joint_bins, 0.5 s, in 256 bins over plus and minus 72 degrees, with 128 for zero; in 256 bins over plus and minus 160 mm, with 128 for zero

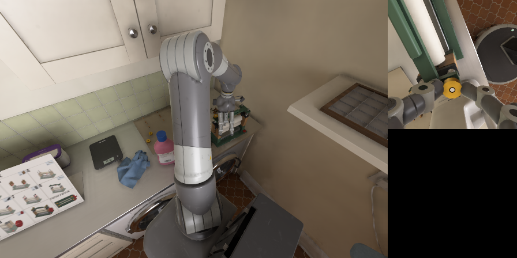R joints 35 29 -37 104 3 65 123, 277 -472 223, -2 2 -100, -74 67 3, 21, tips 0 -23 176, 30 103 173, 0 21 178, -30 95 176. Torso joints 905. Base. Head -49 49. Camera -9 98 861, 43 -49 -76, -75 -66 0

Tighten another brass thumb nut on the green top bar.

130 126 131 128 125 128 117 34 128 119 131 128 125 131 128 140 132 128 128 128 128 128 128 128 128 128
